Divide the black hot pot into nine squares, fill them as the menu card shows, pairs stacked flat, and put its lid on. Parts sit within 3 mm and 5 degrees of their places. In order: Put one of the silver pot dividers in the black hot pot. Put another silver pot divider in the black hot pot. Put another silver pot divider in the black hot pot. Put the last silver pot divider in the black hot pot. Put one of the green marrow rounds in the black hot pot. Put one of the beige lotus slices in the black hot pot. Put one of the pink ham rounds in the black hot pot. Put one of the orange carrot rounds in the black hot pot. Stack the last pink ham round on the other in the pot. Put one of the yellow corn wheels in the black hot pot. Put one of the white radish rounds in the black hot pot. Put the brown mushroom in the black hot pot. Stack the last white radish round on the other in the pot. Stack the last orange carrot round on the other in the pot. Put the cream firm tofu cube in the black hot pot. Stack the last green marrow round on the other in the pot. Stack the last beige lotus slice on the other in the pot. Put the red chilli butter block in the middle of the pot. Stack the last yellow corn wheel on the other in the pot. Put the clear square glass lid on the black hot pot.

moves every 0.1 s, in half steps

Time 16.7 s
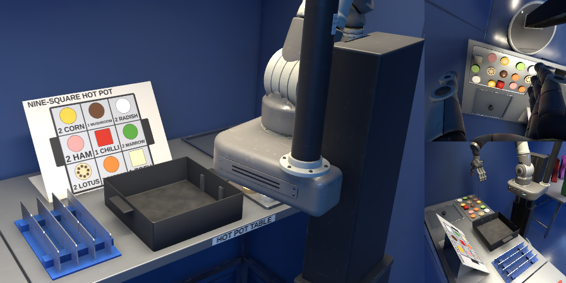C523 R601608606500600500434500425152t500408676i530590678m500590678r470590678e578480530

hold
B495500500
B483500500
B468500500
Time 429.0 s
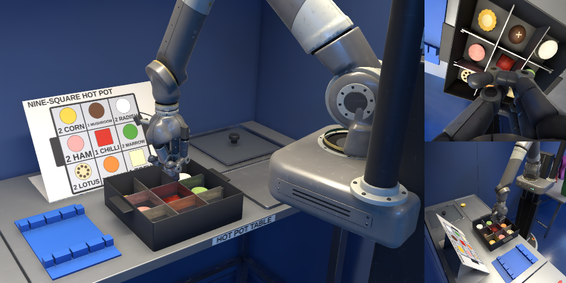C523 R476647548500600500553500585000t500525674i530475619m500540692r470475619e515497510

R562460495
R543474494
R521488497
hold
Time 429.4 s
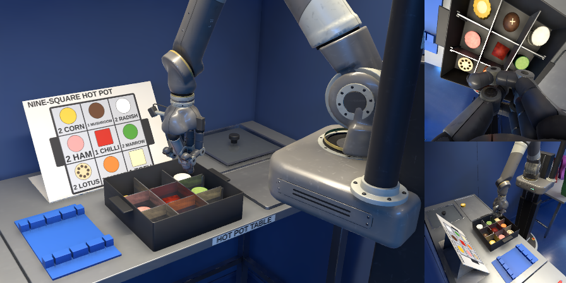C523 R484642547500600500553500585000t500525674i530475619m500540692r470475619e523491508

hold
R500500500
hold
hold
R491506508502496499500
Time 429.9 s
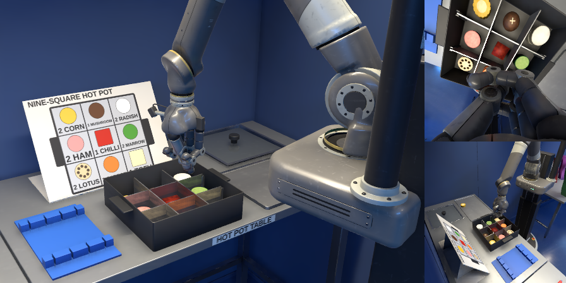C523 R484642547500600500553500585000t500525674i530475619m500540692r470475619e523491508

R479514516505494497500
R464526530509490495500
R455538539512486493500e448544506
R463546532510488494500
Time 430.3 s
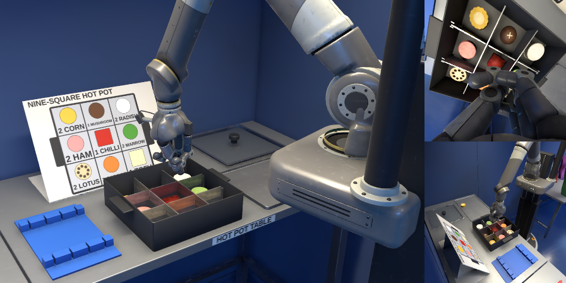C523 R477647553504600506547493588000t500525674i530475619m500540692r470475619e515497509

R476550518508494498500
R488552507
R497550502
R501544502
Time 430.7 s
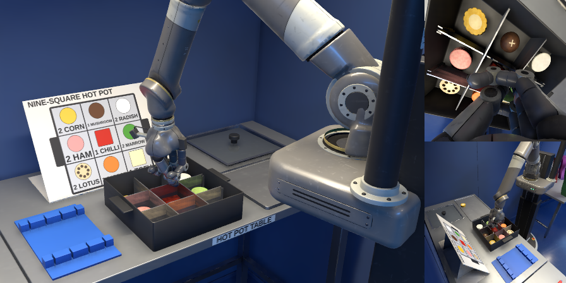C523 R474659556505599509544490589000t500525674i530475619m500540692r470475619e507506511

R501534502
R503518501
R500504500
hold
hold
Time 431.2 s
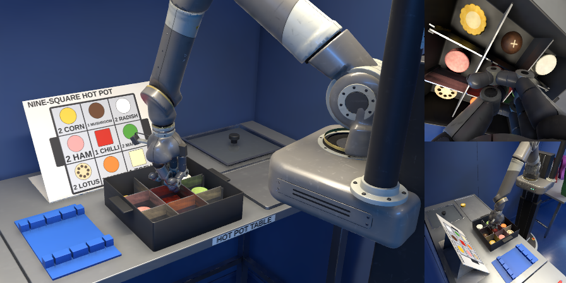C523 R474663556504599509544490589000t500525674i530475619m500540692r470475619e505509513

hold
R500506500
R500510500
R500514500
R500512500
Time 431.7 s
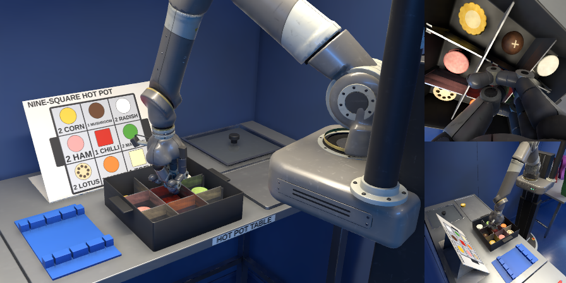C523 R474665556505599509544490589000t500525674i530475619m500540692r470475619e504511513

R500508500
hold
R502500499
hold
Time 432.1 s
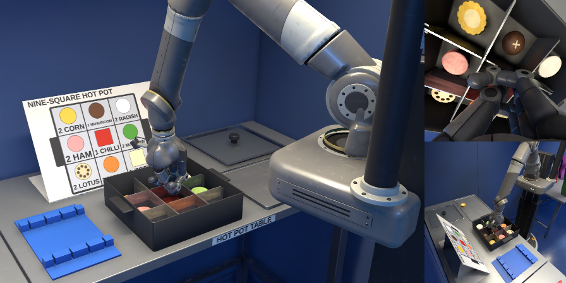C523 R474666556505599509544490589000t500525674i530475619m500540692r470475619e504511513

hold
hold
hold
R499500498
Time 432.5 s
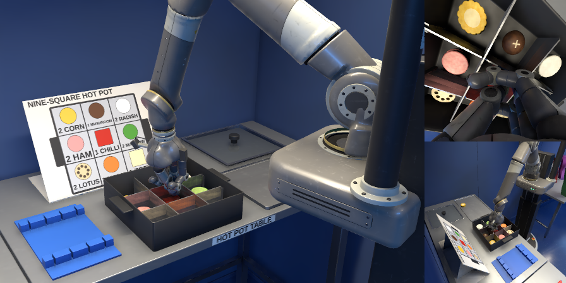C523 R474666556504599509544490589000t500525674i530475619m500540692r470475619e504511513

R500500496500498500500
R500500496500496500500
R500500496500496500500
R500500496500496500500
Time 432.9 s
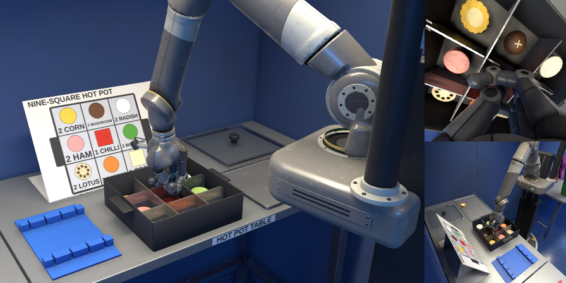C523 R474666555504599510542490590000t500525674i530475619m500540692r470475619e504511513

R500500496
R500500496500496500500
R500500496
R500500496500498500500
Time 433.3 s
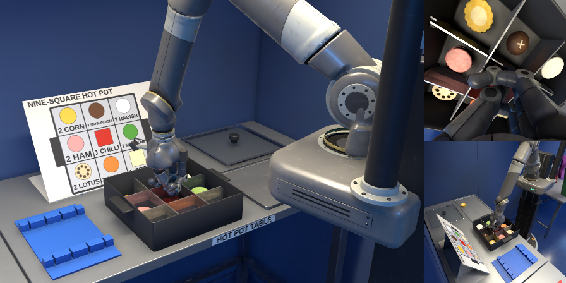C523 R474666554504599510540489591000t500525674i530475619m500540692r470475619e504511513

R501500497500498500500
R502498499
R501494502
R501488502
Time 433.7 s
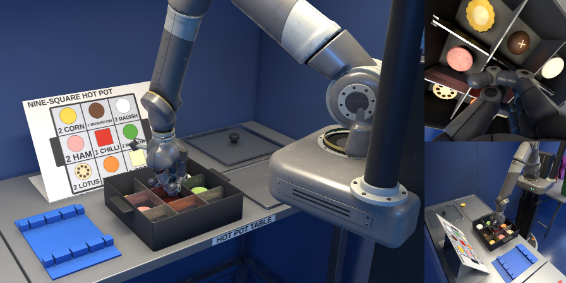C523 R474666554504599510539489591000t500525674i530475619m500540692r470475619e504510512

R501478502
R501464502
R503440498497500499500
R511420491
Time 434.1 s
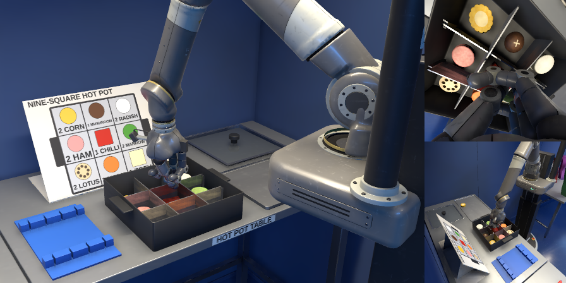C523 R474657554504600509539490592000t500525674i530475619m500540692r470475619e508504510

R534422483492500502500
R551434476487500505500
R548456480487500505500
R533474486490500503500
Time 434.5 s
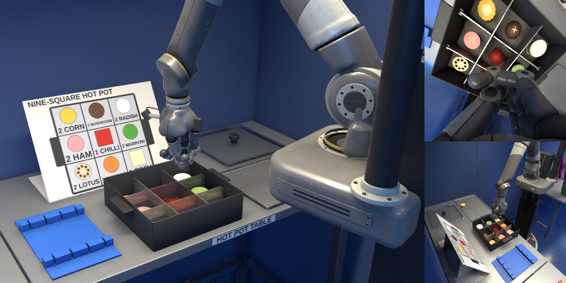C523 R483643549500600503539497592000t500525674i530475619m500540692r470475619e522492509

R516488491494500501500
hold
hold
hold
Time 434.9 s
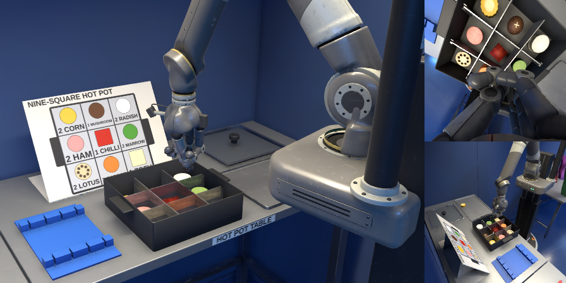C523 R485641548500600500539500592000t500525674i530475619m500540692r470475619e525490510

hold
R489510504503504498500
R474524510509510495500
R462540514512514493500
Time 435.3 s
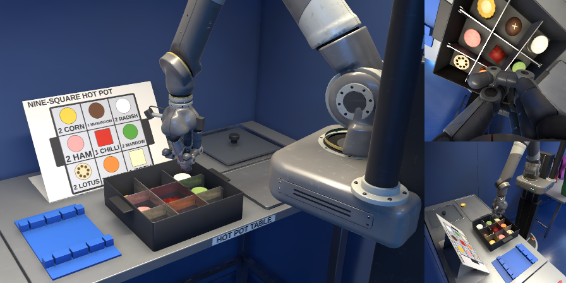C523 R482644549501600503542497590000t500525674i530475619m500540692r470475619e521493509

R459552514512514493500
R474560508509508495500
R492562502
R500556500
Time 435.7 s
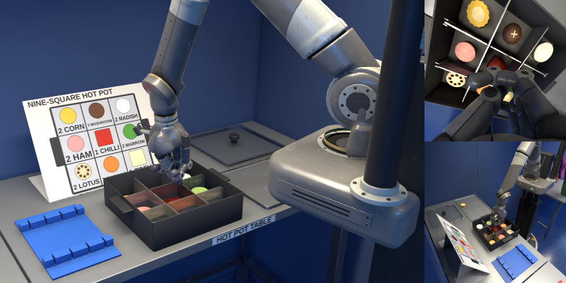C523 R477657551506599508548490587000t500525674i530475619m500540692r470475619e508504508

R500544500
R500530500501500502500
R500516500
hold
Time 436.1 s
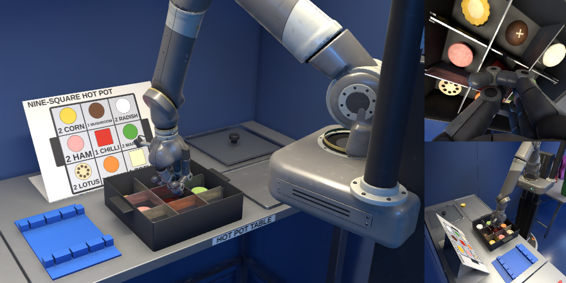C523 R477664551506599508548490587000t500525674i530475619m500540692r470475619e505508510

R500500500
hold
hold
R501502502
R501506502
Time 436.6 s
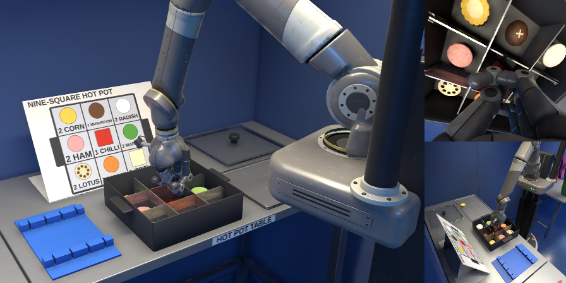C523 R477664552505599509548490587000t500525674i530475619m500540692r470475619e505508510

R500506500
R502506499
hold
hold
R498502501
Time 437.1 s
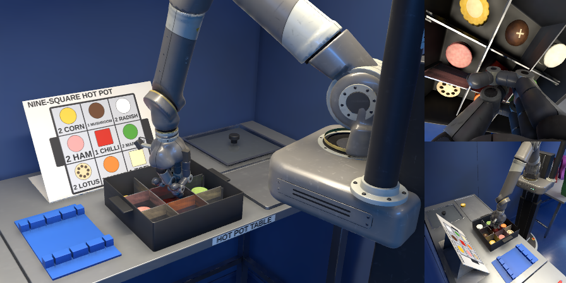C523 R477665552505599509548490587000t500525674i530475619m500540692r470475619e504509510

R495502503
R492502502
R494502501
R496502500
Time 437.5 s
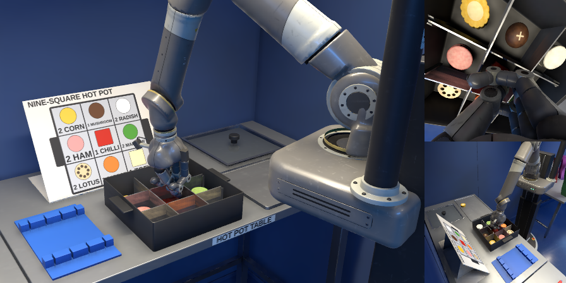C523 R476665552505599509548490587000t500525674i530475619m500540692r470475619e504510510

R498502501
R502504503
R503504505
R503506505
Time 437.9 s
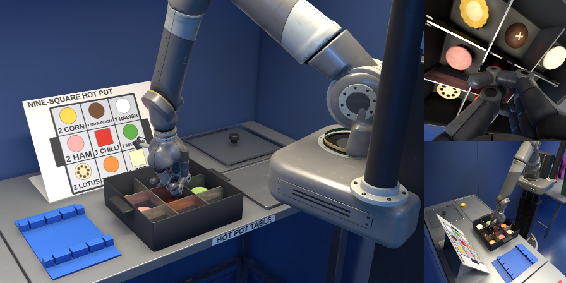C523 R476665552505599509548490587000t500525674i530475619m500540692r470475619e504510511

R500506504
R499506503
R498506501
hold
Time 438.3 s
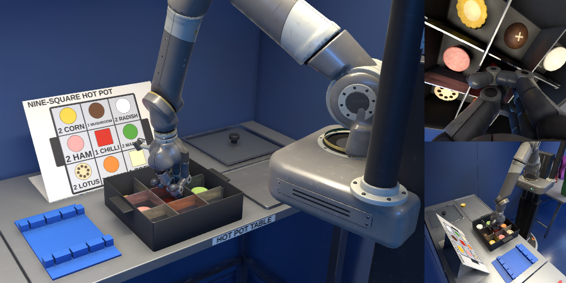C523 R476667553505599509548490587000t500525674i530475619m500540692r470475619e503511512

hold
R499492503
R498484501
R500476500
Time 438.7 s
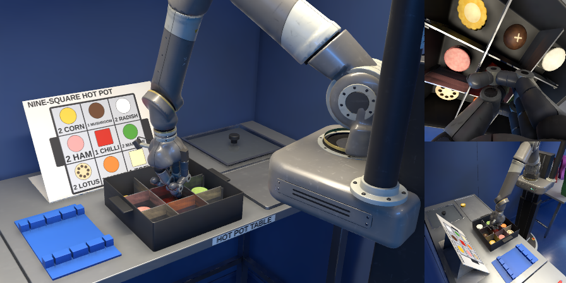C523 R476665553505599509548490587000t500525674i530475619m500540692r470475619e504510511

R502466499e519476494
R501444497e529462486
R506426494e538448478
R524424482493500504500e560438492
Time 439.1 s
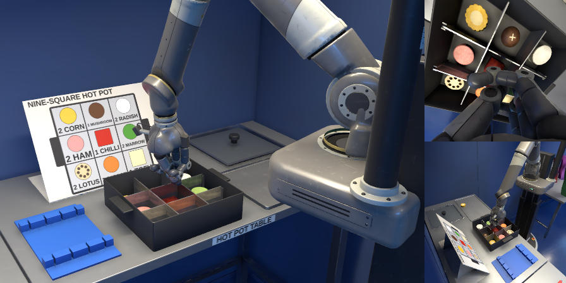C523 R476654553505599509548490587000t500525674i530475619m500540692r470475619e510501508

R540432473486500508500
R540452477487500505500
R530470483490500503500
R512488489
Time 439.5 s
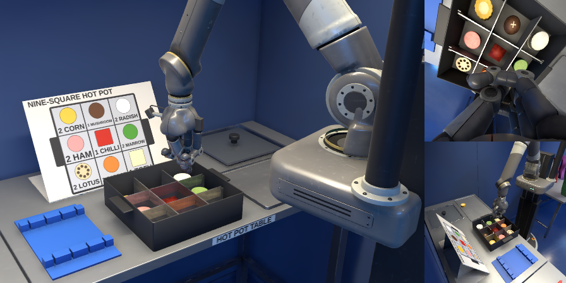C523 R483643548500600502548498588000t500525674i530475619m500540692r470475619e523491509

R503496496
hold
hold
hold
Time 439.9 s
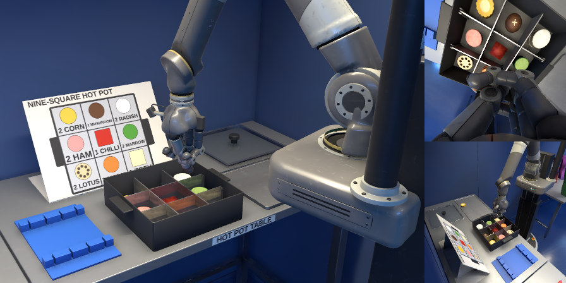C523 R484642547500600500548500588000t500525674i530475619m500540692r470475619e524491509

hold
R500502500500494500500
R501502502500486500500
R501502502500474500500
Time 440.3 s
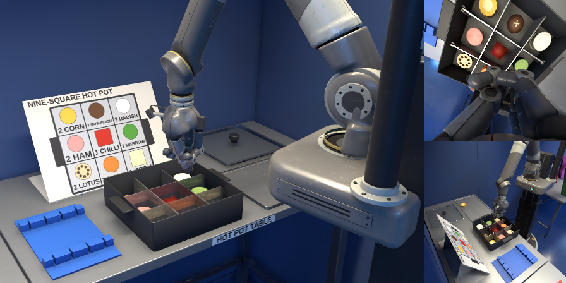C523 R484642547500600500541500591000t500525674i530475619m500540692r470475619e524491510

R499502503500466500500
R499502503501464502500
R498504501501464502500
R500504500500464500500
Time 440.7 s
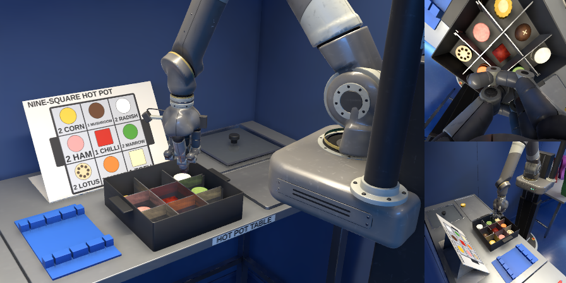C523 R484643547500600501515500599000t500525674i530475619m500540692r470475619e526491512

R501504502500462500500
R499502503501462502500
R501502502501462502500
R501504502500464500500
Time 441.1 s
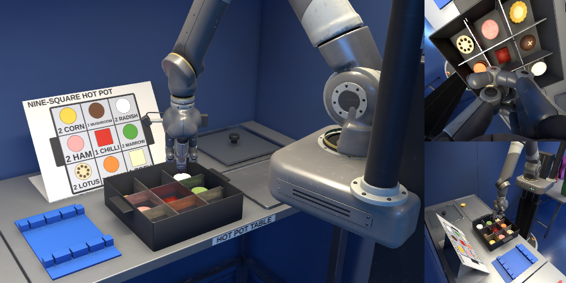C523 R484644548499600501485499599000t500525674i530475619m500540692r470475619e527491515

R499506503500464500500
R499504503501464502500
R499502503501462502500
R501502502501462502500
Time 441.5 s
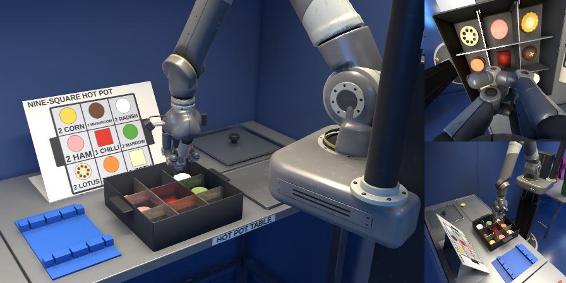C523 R484644548498600501458498591000t500525674i530475619m500540692r470475619e529492518

R498504501500464500500
R498504501500464500500
R498504501501462502500
R501504502501462502500
